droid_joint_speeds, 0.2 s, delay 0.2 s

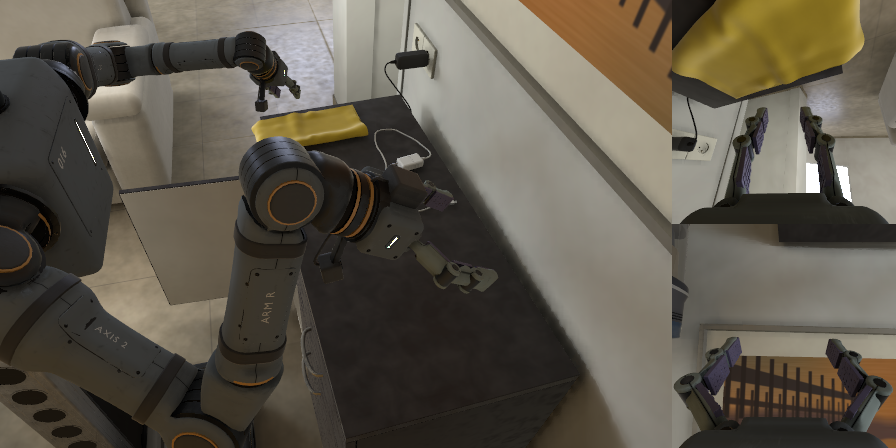R joints 47 29 118 30 -104 13, 598 -297 1265, 85 0 -53, -1 100 -1, 106. L joints -1 65 113 30 -89 84, 488 511 979, 34 51 -79, -89 45 -10, 44. Torso joints 724. Camera 388 -619 1671, 13 67 -73, 98 -21 -1

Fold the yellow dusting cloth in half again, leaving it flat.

[0.00, -0.01, 0.00, -0.01, 0.00, 0.00, 0.00, 0.39, -0.20, -0.76, 0.36, 0.53, -1.47, 0.62, 0.000]
